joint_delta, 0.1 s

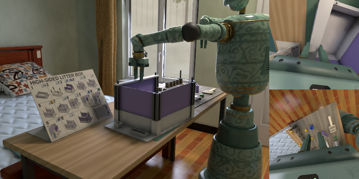R joints 112 46 -97 98 -116 114 -75, 481 -234 1134, 0 0 -100, -100 0 0, 24. L joints 88 102 -93 88 120 -95 -66, 287 649 998, 0 0 -100, -99 -16 0, 29. Torso joints 376. Base. Camera -746 1544 1265, 75 -62 -23, -64 -77 0

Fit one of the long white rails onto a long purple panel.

L499499500499500501500517 B500500500
